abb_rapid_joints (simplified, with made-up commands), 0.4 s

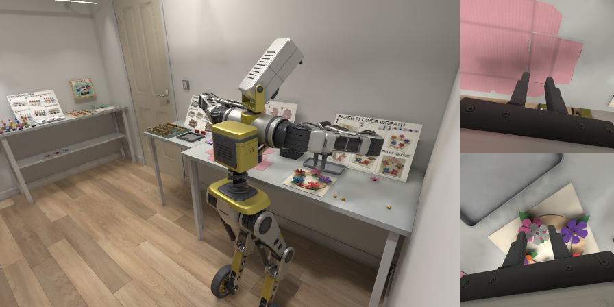R joints 77 37 -87 105 -102 88 -101, 419 -127 67, 0 0 -100, -19 -98 0, 38. L joints 106 70 -112 136 88 -81 68, 306 248 118, 0 0 -100, 6 -100 0, 27. Torso joints 395. Base. Camera -697 -687 672, 60 69 -40, 74 -67 -4
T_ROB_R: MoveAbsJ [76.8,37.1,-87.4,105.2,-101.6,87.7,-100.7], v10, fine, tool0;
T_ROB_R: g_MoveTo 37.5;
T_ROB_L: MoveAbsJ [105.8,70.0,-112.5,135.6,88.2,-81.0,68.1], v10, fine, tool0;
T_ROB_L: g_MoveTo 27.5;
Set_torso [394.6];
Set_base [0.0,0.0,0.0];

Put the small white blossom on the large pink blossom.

T_ROB_R: MoveAbsJ [76.3,35.0,-87.8,105.2,-102.2,87.5,-100.0], v50, fine, tool0;
T_ROB_R: g_MoveTo 27.9;
